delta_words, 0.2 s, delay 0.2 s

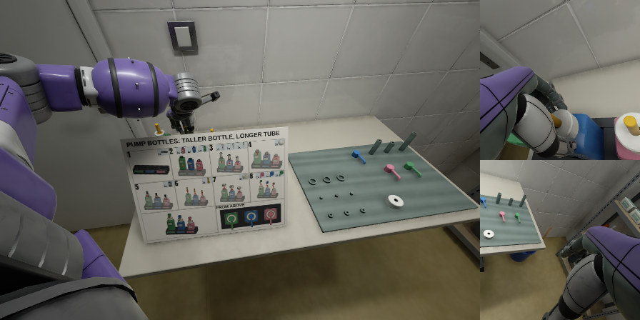R 542 149 -27, 0 100 0, 60 0 80, 96, tips 15 -12 123, 21 106 124, 4 106 125, -13 107 122. L -183 406 523, 0 100 -1, 62 -1 -78, 37, tips 16 -20 125, 24 -72 125, 6 -74 125, -10 -40 66. Base. Head 37 46. Camera 557, 0 72 70, 100 0 0

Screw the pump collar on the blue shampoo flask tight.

R right 0 L down 1 near 1 cw 46 close 17t499483497i499509498m500509498r500500495
